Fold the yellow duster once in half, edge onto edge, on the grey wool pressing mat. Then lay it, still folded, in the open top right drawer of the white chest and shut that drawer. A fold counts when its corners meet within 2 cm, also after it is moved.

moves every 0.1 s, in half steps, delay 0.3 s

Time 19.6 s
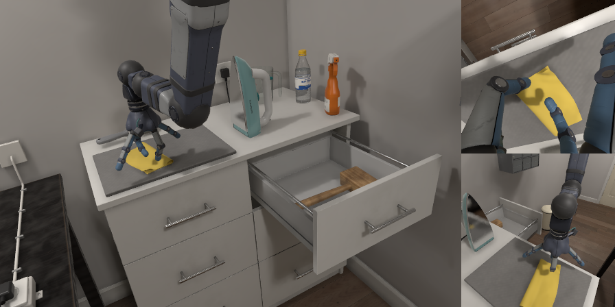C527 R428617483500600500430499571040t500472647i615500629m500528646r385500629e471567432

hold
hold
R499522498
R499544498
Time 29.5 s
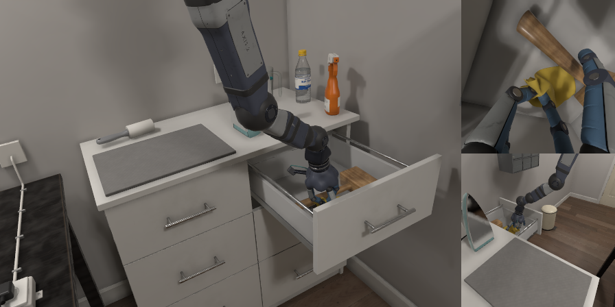C527 R556672470515598514595482524000t500492648i590500645m501509648r410500645e508569425

hold
hold
hold
Rt500496500i506500497m499503500
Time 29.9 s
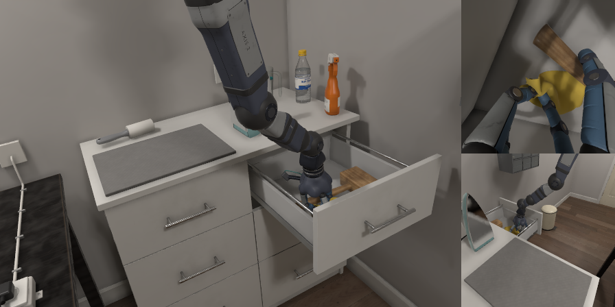C527 R552674469512599512596485524000t500492648i590500645m501509648r410500645e508569425

Ri507500497
Ri507500496
Rt500496500i507500496m499503500
Rt500496500i506500496m499503500
Rt500496500i507500496
Rt500496499i506500496m500503500
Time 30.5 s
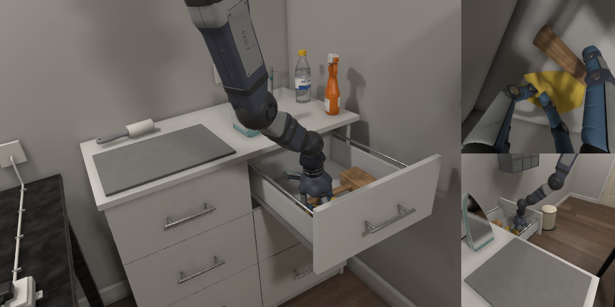C527 R552674469512599512596485524007t500488648i597500642m501511648r410500645e508569425

Rt500496499i505500496m500503500
Rt500496499m500503500
Rt500496499i505500496m500503500
Rt500496499i506500495m500503500
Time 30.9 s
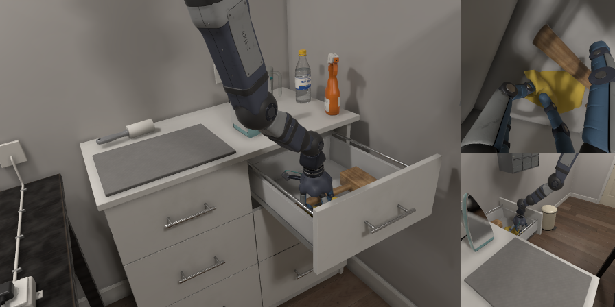C527 R552674469512599512596485524015t500483647i604500637m500514647r410500645e508569425

Rt500496499i506500495m500503500
Rt500495500i506500495m500503500
Rt500494500i505500496m500503500
Rt500493501m500503500
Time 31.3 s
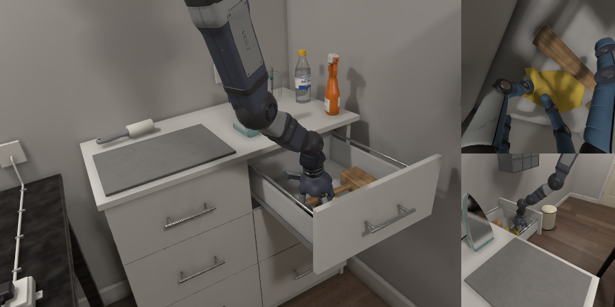C527 R552674469512599512596485524022t500479646i609500633m500517647r410500645e508569425

Rt500493501m500503500
Rm500503500
Rt500497500m500503500
R500498500m500503500
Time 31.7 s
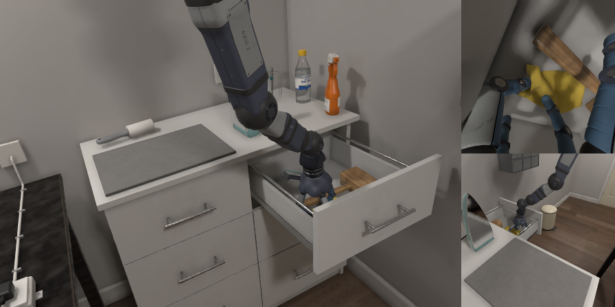C527 R552674469512599512596485524034t500471646i615500628m500521647r410500645e508569425

R500484500m500503500
R500468500m500503499
R505454509502502499500m500503499
R511450522503506500500m500503499
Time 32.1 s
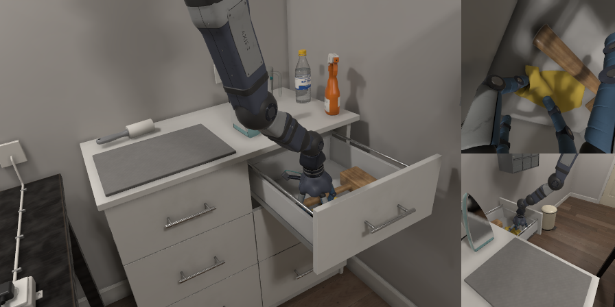C527 R552673469512599512596485524041t500467647i615500628m500524647r410500645e507569424

R523460543504510499500m500503500
R533474559507514499500m500504500
R535484565507514499500m500504500
R533488559507514499500m500504500
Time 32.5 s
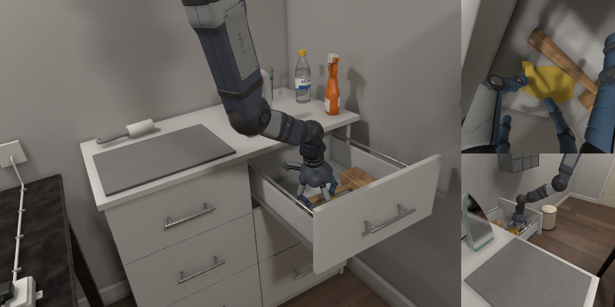C527 R553665471512598513596485522044t500467647i615500628m500527646r410500645e504570422

R526488548507512499500m500503500
R521492535504510499500
R511496520
hold
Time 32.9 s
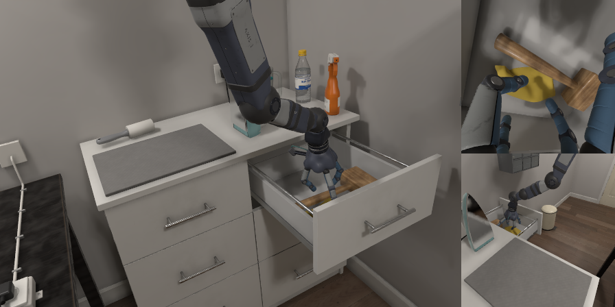C527 R560661484515598516598483511049t500467647i615500628m500531646r410500645e512567430

hold
hold
R500474484497492500500
R499446467491484502500
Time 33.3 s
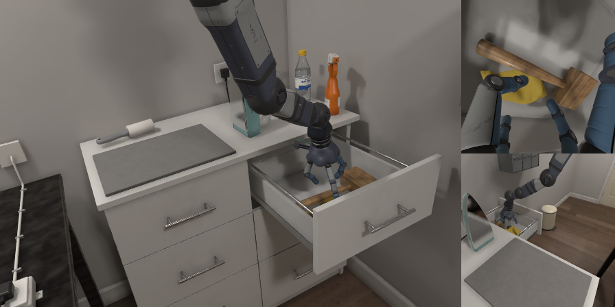C527 R563659489516597518598483507050t500467647i615500628m500533646r410500645e515565435

R498428450488480505500
R501418448487476503500
R500416440485474504500
R502418439487476506500
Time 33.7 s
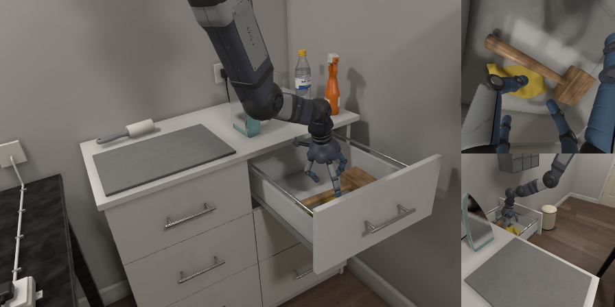C527 R563652484514598515598484515050t500467647i615500628m500533646r410500645e510568428

R513430427488480507500
R521448413489484506500
R529470403491488505500
R537490397493492504500
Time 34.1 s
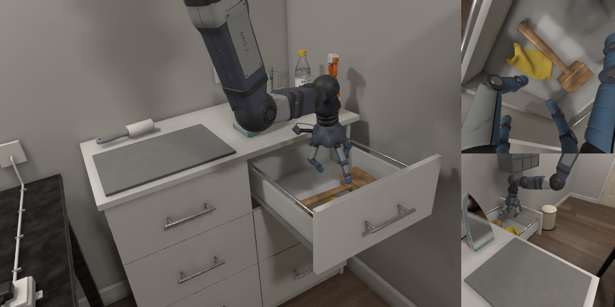C527 R563634472509599508594489533050t500467647i615500628m500533646r410500645e507570422

R540498397494496502500
R541500399494498502500
R540500397495498504500
R541500399497498503500
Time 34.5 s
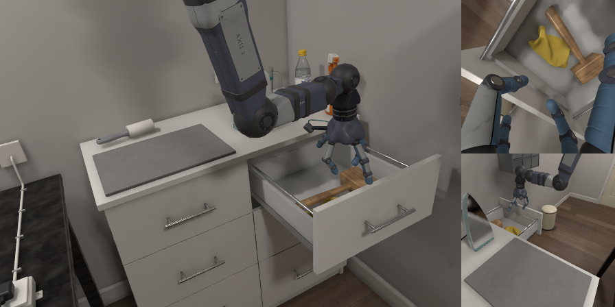C527 R570629451505600504591494541050t500467647i615500628m500533646r410500645e508570417

R541500399497498503500
R541500399497496503500
R541502399497496503500
R538512401497498503500
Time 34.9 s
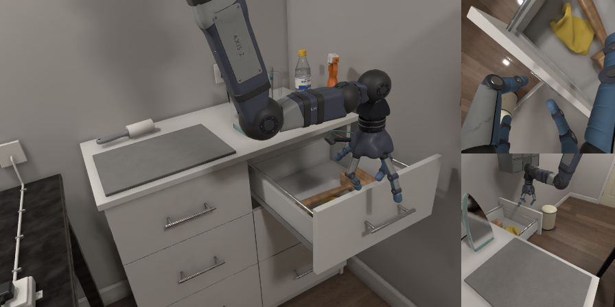C527 R578629429503600502591497542050t500467647i615500628m500533646r410500645e512570413

R531540421498498504500
R521570447
R509584477
R502584496
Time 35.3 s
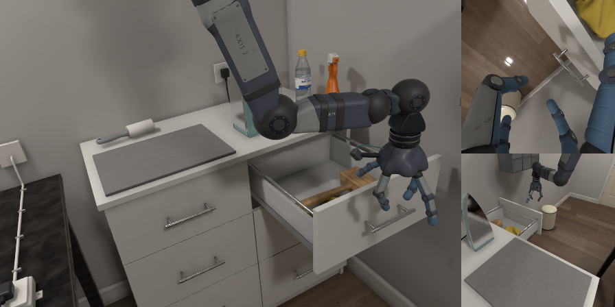C527 R587631408500600500590499544050t500467646i615500628m500533646r410500645e520567408

R498572504
R498554507
R498530504
hold
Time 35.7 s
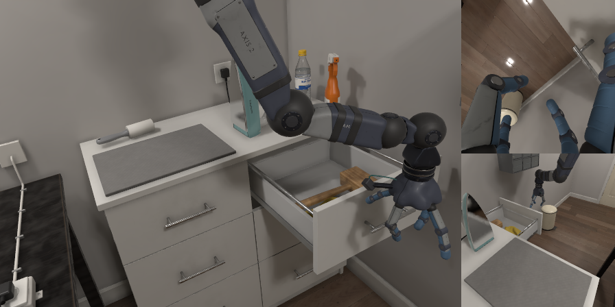C527 R588646403499600500589501545050t500467646i615500628m500533646r410500645e524566406

hold
R500500500
R498500501
R495500512
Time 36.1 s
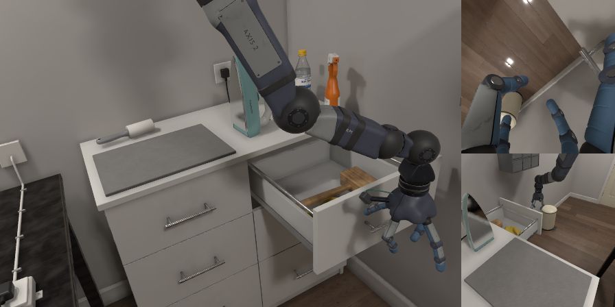C527 R588654404500600500589500545050t500467646i615500628m500533646r410500645e527565407

R489500524
R481502536
R477500545
R472500554i501500499
R463504569i505501496
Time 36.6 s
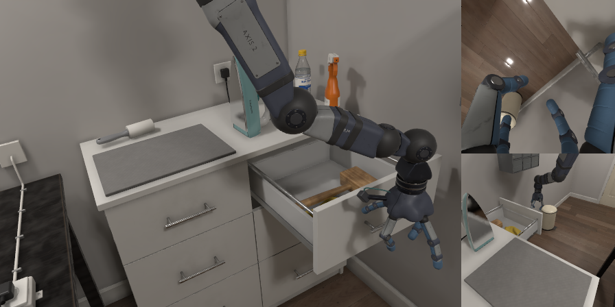C527 R586654407500600500589500545050t500467647i615500628m500533646r410500645e524566409

R458506578i506502495
R456504582i506501495
R454502586
R453502591i506501495
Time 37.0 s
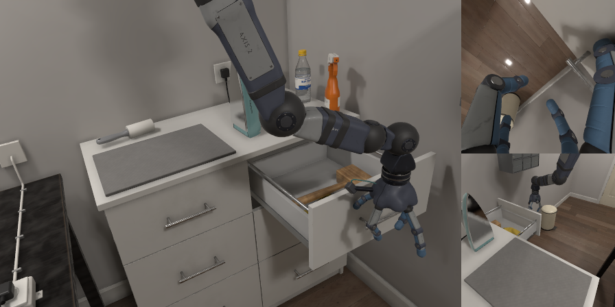C527 R582653417500600500590500545050t500467647i606500635m500533646r410500645e519568411

R451502592i506500496
R451502592i506500496
R454502592i506499496
R454502592i506498496
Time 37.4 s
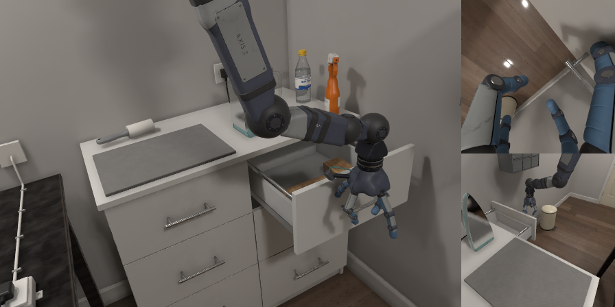C527 R572654436500600500590500545050t500467647i602501637m500533646r410500645e511570416

R454502592i506497496
R453502591
R454500589i507498496
R456500585i507499496
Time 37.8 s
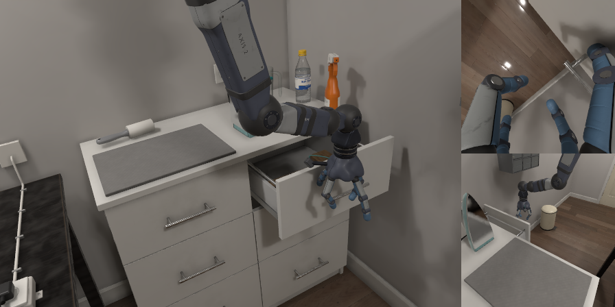C527 R564654452500600500590500544050t500467647i599500639m500533646r410500645e510570419

R459500580i507500496
R463502572i507501496
R468502562i507502496
R472500554
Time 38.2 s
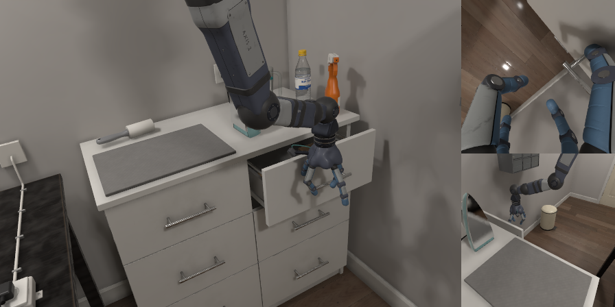C527 R554654472500600500590500544050t500467647i597499640m500533646r410500645e510568428

R478498546
R482498541i507501496
R487500531i507500496
R491500523i507500496
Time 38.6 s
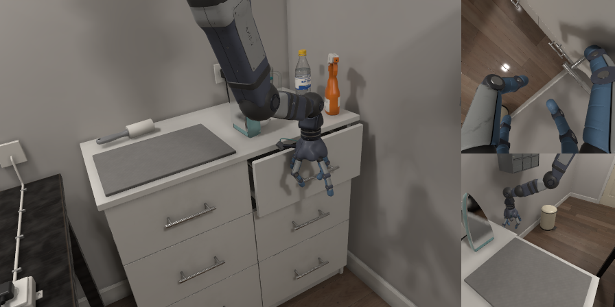C527 R548654483500600500590500544050t500467647i596501641m500533646r410500645e511566434

R494500515i507499496
Ri507498496
Ri506498496
Ri506500496
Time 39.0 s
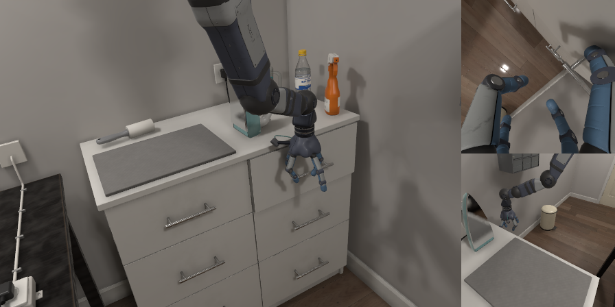C527 R545654489500600500589500545050t500467647i598501640m500533646r410500645e511565438

Ri506501496
R502498499t500498500i509501494m500502500r476500484
R510496481t500495500i509501494m500506500r480500488
R522492461t500492500i509501493m500509500r482500488
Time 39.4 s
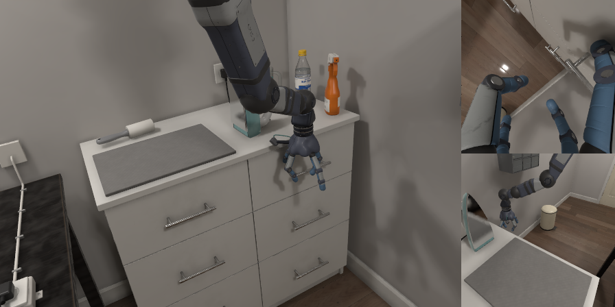C527 R545654489500600500589500545050t500467647i604499636m500533646r410500645e511565438

R529492440t500490500i508501494m500511500r491500494
R532490435t500489500i503500498m500511500
R530490436t500489500m500511500
R528490443t500489500m500512500
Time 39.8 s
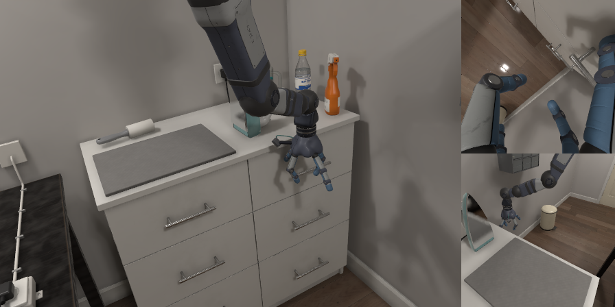C527 R547653485500600500589500545060t500462647i612500631m500538646r390500633e511566434

R522494454t500489500i499500501m500512500r499500499
R518496465t500489500m500512500
R510496481
hold
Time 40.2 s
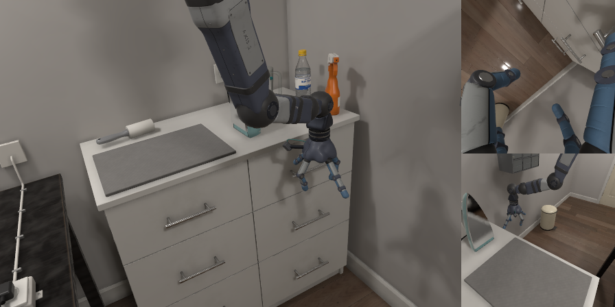C527 R554651472499600500589500545087t500448647i616500628m500551646r387500630e509569426

hold
hold
R500500500
hold
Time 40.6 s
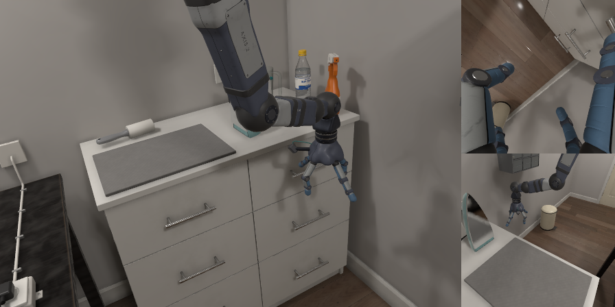C527 R556650467500600500589500545109t500438647i615500629m500562647r387500630e509569423

hold
hold
hold
hold
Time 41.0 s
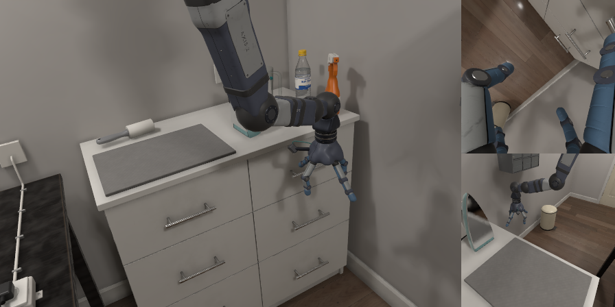C527 R556650467500600500589500545109t500437647i615500629m500563646r387500630e509569424

hold
hold
hold
hold
